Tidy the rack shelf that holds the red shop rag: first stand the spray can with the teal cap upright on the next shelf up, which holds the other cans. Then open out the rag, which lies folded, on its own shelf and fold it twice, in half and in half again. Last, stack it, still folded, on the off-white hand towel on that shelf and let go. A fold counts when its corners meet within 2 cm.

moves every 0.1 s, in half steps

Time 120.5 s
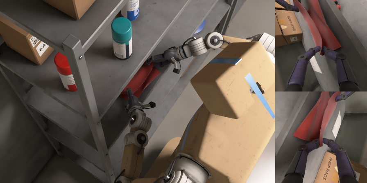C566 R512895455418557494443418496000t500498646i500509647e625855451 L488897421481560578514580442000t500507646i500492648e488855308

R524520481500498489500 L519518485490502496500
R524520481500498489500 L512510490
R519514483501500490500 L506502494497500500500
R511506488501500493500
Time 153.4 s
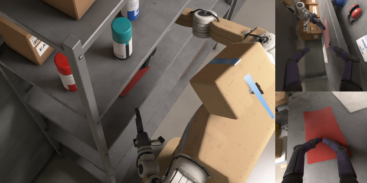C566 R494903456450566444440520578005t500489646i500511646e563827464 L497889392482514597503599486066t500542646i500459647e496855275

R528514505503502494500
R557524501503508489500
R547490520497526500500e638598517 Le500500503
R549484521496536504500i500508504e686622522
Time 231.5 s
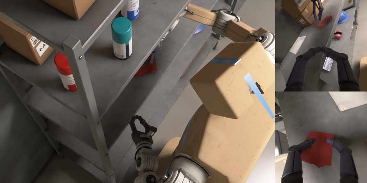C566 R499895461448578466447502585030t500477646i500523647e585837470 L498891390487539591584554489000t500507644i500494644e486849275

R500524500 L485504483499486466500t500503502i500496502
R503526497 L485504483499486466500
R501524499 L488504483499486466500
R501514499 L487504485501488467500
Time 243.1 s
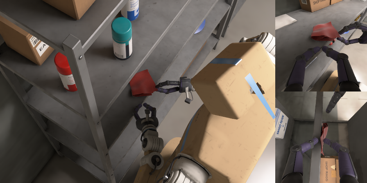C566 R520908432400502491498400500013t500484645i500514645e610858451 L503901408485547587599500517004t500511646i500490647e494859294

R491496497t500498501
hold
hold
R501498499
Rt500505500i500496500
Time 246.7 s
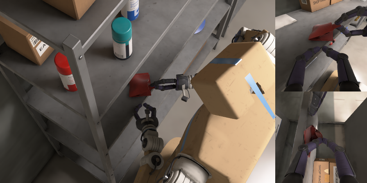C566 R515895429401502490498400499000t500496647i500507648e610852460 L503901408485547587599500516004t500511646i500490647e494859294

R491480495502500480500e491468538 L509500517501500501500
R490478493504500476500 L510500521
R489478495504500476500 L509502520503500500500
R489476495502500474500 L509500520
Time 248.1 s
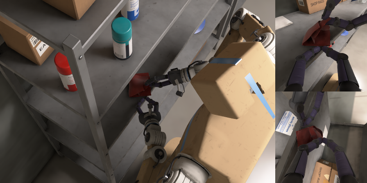C566 R509887427408537491463407496000t500497647i500508649e605839473 L506902415485545588599500516004t500511646i500490647e497861300

R500498497
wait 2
L505492510501484501500e525510521
L508486521503470503500e555520541
L506488525501470501500
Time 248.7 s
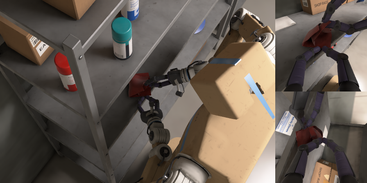C566 R509887427408537491463407496000t500497647i500508649e605839473 L506902417479544587597500524004t500511646i500490647e502863304

L504494525500476500500
L499500524500480500500
L498504517500486500500
L497508509500492500500
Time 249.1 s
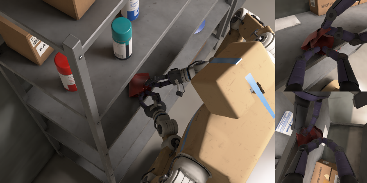C566 R509887427408537491463407496000t500497647i500508649e605839473 L506901423464544583592500540004t500511646i500490647e512864313

L499510501
L501506499
hold
hold
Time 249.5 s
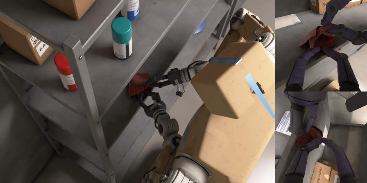C566 R509887427408537491463407496000t500497647i500508649e605839473 L505903424463544582591500542004t500511646i500490647e513864314

hold
L500498497
L500500497
hold
L501500496
Lt500500499
L500500497
hold
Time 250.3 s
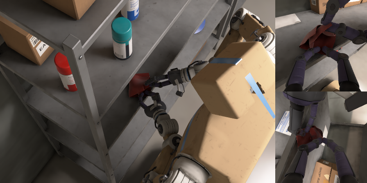C566 R509887427408537491463407496000t500497647i500508649e605839473 L505904424463544582591500542004t500511646i500490647e513864314

hold
R494492494500500492500
R490486493501498487500
R487482493501498487500t500516491i500474486 L500500497
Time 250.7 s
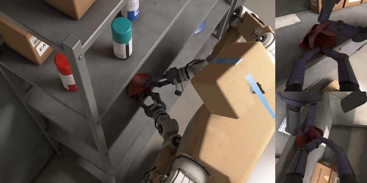C566 R508886427410542491458409495000t500497647i500508649e603837474 L505904424463544582591500542004t500511645i500490646e513864314

R487482496500500486500t500515492i500476487 Lt500500501
R487482493501500484500
R488484492502500486500
R487486493501500487500t500516492i500474486
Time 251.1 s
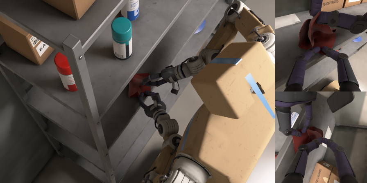C566 R505883426415552492449414495000t500497647i500508649e599833477 L505904424463544582591500542004t500510646i500490647e513864314

R487486493501498487500t500515492i500476487e466466515
R487486493501498487500t500516492i500474486e462462514
R489486495501500487500
R493490496t500518490i500470483
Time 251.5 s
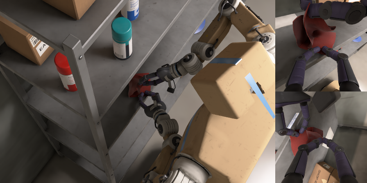C566 R502881426419558492442419494000t500497647i500508649e592826479 L505904424463544582591500541004t500510646i500490647e513864314

Rt500516492i500474486
Rt500515492i500476487
hold
Lt500503500i500498500
L498500496496504507500t500504500i500497500
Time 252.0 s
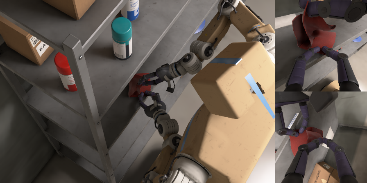C566 R502881426420559492441419494000t500497647i500508649e591825480 L505904424463544582591500542004t500510646i500490646e513864314

L496498496493508516500
L494498497495512514500t500506500i500494500
L493500496497512506500t500506500i500497500
L493500496499508499500t500508500i500496500
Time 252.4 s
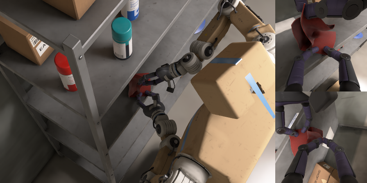C566 R502881426420559492441419494000t500497647i500508649e591825480 L504904424465543583593508535014t500515645i500485646e510864313

L493500496500508497500t500508500i500497500
L493502496500508497500t500508501i500496500
L496500496501506499500t500507501
L498500496
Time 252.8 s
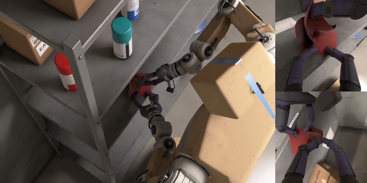C566 R502881426420559492441419494000t500497647i500508649e591825480 L502904423470543585595506531024t500522645i500482646e506863311

L500500497500502500500t500502501i500502500
Lt500496499i500508497
Lt500490498i500515495
Lt500488497i500516494
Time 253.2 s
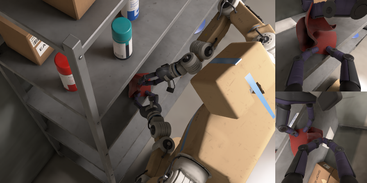C566 R502881426420559492441419494000t500497647i500508649e591825480 L502904423471543585595506530015t500520645i500488644e506863310

Lt500492498i500510497
Lt500505502i500487504
Lt500509504
Lt500508504i500488504
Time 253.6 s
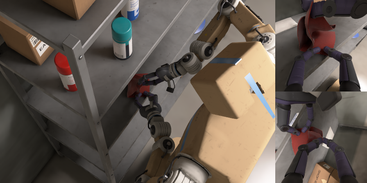C566 R502881426420559492441419494000t500497647i500508649e591825480 L502904423470543585595506530013t500517645i500487645e506863310

L501498496496502507500t500506503i500495502
L501498496492504520500
L501498499492506520500
L501502499
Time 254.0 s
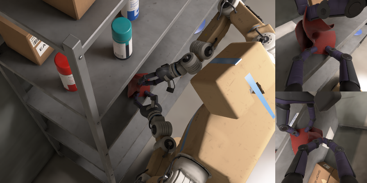C566 R502881426420559492441419494000t500497647i500508649e591825480 L502903423468543584595516527021t500520647i500482647e506863311

hold
L500504497499500501500t500502501
Lt500502500
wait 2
R500496497 Lt500501500
R496492496501500499500
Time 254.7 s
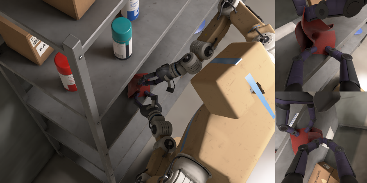C566 R502881426420559492441419494000t500497647i500508649e591825480 L502903423468543584595517527021t500519646i500482647e505863312

R493490496
R493490496500500497500
R493490496
R493490496501502499500 Lt500501501
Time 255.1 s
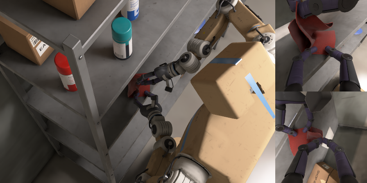C566 R501879425421560492440420494000t500497647i500508649e588823480 L502903423468543584595517527021t500519646i500482647e506863312

R493490496501502499500
R493490496500500497500
R493492496 Lt500501501
R493490496501500499500
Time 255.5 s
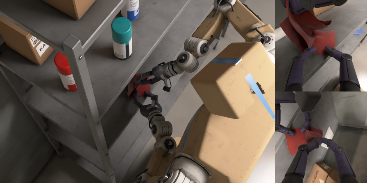C566 R499878425421561492439421494000t500497647i500508649e585821480 L502903423468543584595517527021t500519646i500482647e506863312

R494492497501500499500
Lt500501500
hold
hold
Lt500500501
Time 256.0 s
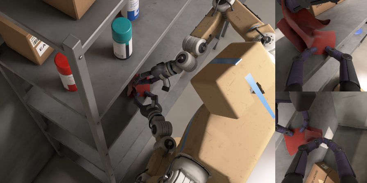C566 R498877425422562493439421494000t500497647i500508649e584820480 L502903423469543584595517527021t500519646i500482647e506863312

L498502496499504501500t500503500i500498500
R500502497 L494502497499514501500
R498508496500500503500 L490502496499520499500t500506500i500496500
R497510494 L491502495500514497500t500506500
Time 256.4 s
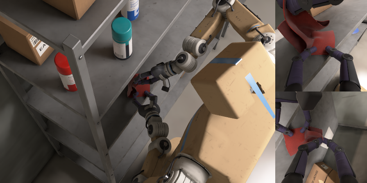C566 R498878425421561493439421494000t500497647i500508649e585822479 L502903423476543587597517519025t500521646i500480647e501861310

R498508496500500503500 L491502495500506497500t500508500i500495499
R500506497500500503500 L494504494498502496500t500507500
R500508497500500503500 L497504494500500494500t500508500i500495500
R500508497500500503500 L497504494500500494500t500507501
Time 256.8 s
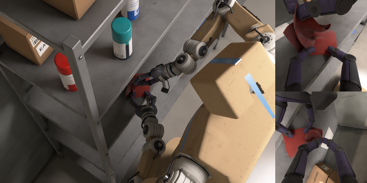C566 R497880425420560492441420494000t500497647i500508649e585824478 L500903423479543588598513517036t500527645i500475646e499861308

R500508497500500503500 L496504496500500494500t500509501i500495501
R500508497500500503500 L496504496500502494500t500508501i500496500
R498508496500500503500 L496504496500502494500t500509501i500496500
R498508496499500504500 L498504496500500494500i500497500
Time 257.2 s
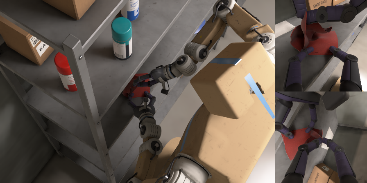C566 R497882425419558492442419494000t500497647i500508649e586827478 L499903423482544588598507517045t500532646i500471647e497860307

R500508497 L498504496500500494500i500497500
R500508497500500503500 L500504497500500494500i500497500
R500504497 L501504499500502494500i500497500
R500502497500500503500 L503504497500502494500t500503501i500497500
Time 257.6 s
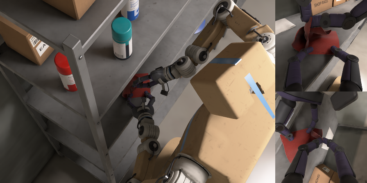C566 R496884425418557492444418494000t500497647i500508649e587829477 L498904423484544588599502517049t500535646i500470646e497860307

Lt500501500i500502500
Lt500495499i500508499
Lt500491498i500513497
Lt500492499i500510498
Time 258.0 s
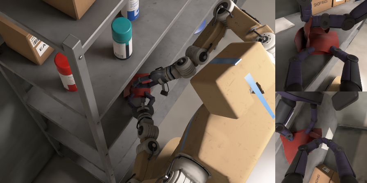C566 R496885424417556492444417495000t500497647i500508649e587829476 L498904423485544589599501517039t500532645i500476645e497860306

Li500505500
Lt500497500
Lt500496500i500502500
Lt500497500i500501500
R510502498500500503500 Lt500498501i500500501
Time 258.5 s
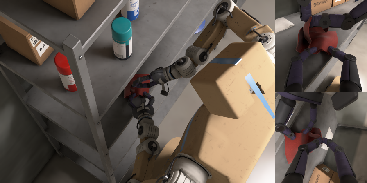C566 R496885425417556492444417495000t500497647i500508649e587829476 L498904423485544589599501517029t500526645i500481645e497860306

R521508501499500510500 Li500499501
R528512502499500516500t500516492i500474486
R528516505500500517500
R527518504498500517500t500518490i500470483e529526489
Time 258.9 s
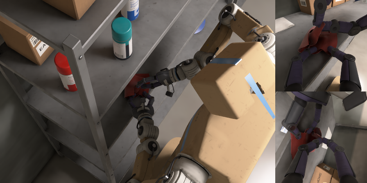C566 R500887425414550491451413495000t500497647i500508649e594835475 L498904423485544589599501517029t500526646i500480646e497860306

R527518504498500517500t500517491i500473485e527524489
R526518502499500518500t500515492i500476487
R526520502499500518500t500516491i500474486
R521514501499500513500t500515492i500476487
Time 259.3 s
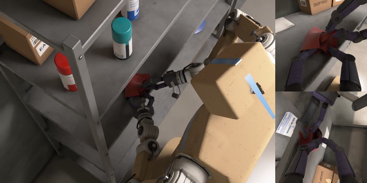C566 R506891426408537490463407496000t500497647i500508649e600840472 L498904423485544589599501517029t500526646i500480646e497860306

hold
hold
hold
R500498497 L500500497501504487500t500499500i500501500
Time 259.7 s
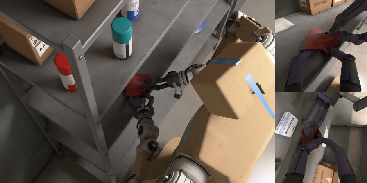C566 R507892427407535490465406497000t500497647i500508649e601841472 L498904423485544589599501517029t500526646i500480646e496860306

L501498496504508476500t500497500i500503500
L501494496503510470500t500498500i500501500e470484494
L501494493504512473500t500501500i500498501
L500494492501512487500t500499500i500495501
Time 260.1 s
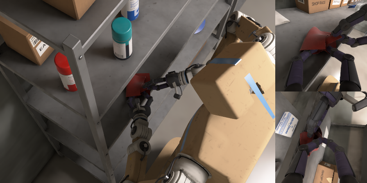C566 R507892427407535490465406497000t500497647i500508649e601841471 L499903422499543590598482510026t500524646i500482646e492858305

L503492489499508499500t500500501i500498501
L502492483499502504500t500496499i500504499
L504494476500498506500t500496500i500502500
L505496472502494507500t500493498i500509497
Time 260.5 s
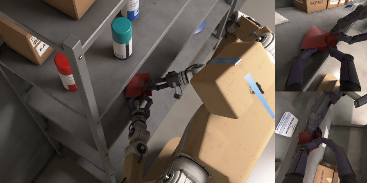C566 R507892426407535490465406497000t500497647i500508649e601841471 L499902420501544590598483507024t500522646i500482646e490857301

L505498469500490508500t500497501i500501501
L503496470499488513500t500496499i500506499
L502496469498488517500t500490497i500514495
L501496470498492517500t500497499i500503499
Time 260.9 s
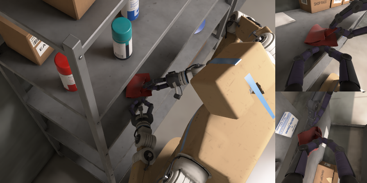C566 R507892426407535490465406497000t500497647i500508649e601841471 L499902412489544589599493516009t500515645i500489644e494859296

L501496476499496516500t500491497i500511495
L502496486499498510500t500502501i500498502
L501498493t500495499i500507498
Lt500505503i500491504
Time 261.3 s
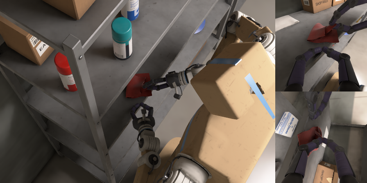C566 R507892426407535490465406497000t500497647i500508649e601841471 L499902409484545588598500517000t500511644i500494643e495860293

hold
hold
hold
R507506496501502501500
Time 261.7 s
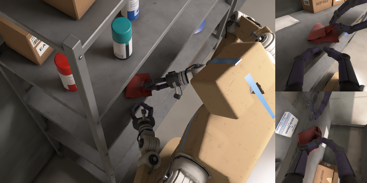C566 R507892426407535490465406497000t500497647i500508649e601841471 L499902409484545588598500517011t500514646i500487646e495860293

R513516495
R514520494
R513522495
R510522495
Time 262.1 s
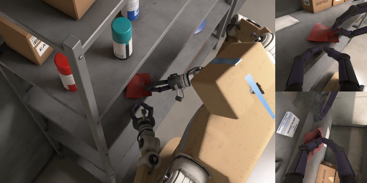C566 R510897426406534491466406496000t500497647i500508649e602844469 L499902409484545588598500517012t500514646i500486646e495860293

R508520494
R506510494
hold
R503498497
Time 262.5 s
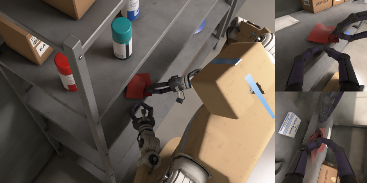C566 R511900425406534491466406496000t500497647i500508649e603845468 L499902409484544588598500517012t500514646i500486646e495860293

R501498499
L497496497t500496500i500504500
R500498500500500492500 L482492496496502504500t500493498i500509497
R497500500501500482500 L462488494490504507500t500497500i500503500
R496500502502500477500 L455486493487504507500t500492497i500510496e453474503
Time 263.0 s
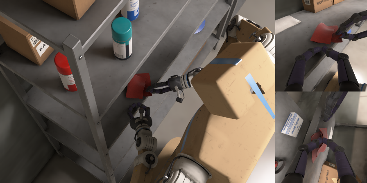C566 R511900426408538491462408497000t500497647i500508649e602843469 L496901409484546587599503517002t500510645i500491645e492858293

R496500502501498479500t500516491i500474486 L455488493486504506500t500501501i500497502
R499498501502498486500t500515492i500476487 L453488494486502506500t500495498i500507497
Rt500517491i500472485e487488507 L456488500485502507500t500503501i500497502
Rt500516492i500474486 L462490514480504509500
